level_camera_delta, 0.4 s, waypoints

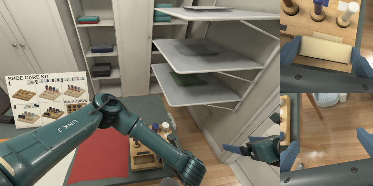R 369 420 237, -15 79 60, 97 0 25, 110. L 129 547 259, -8 80 60, 99 0 13, 91. Base. Head 12 38. Camera 1435, 0 62 79, 100 0 0

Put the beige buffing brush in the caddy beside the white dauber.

R500500500 L500503500500500500512 B500500500
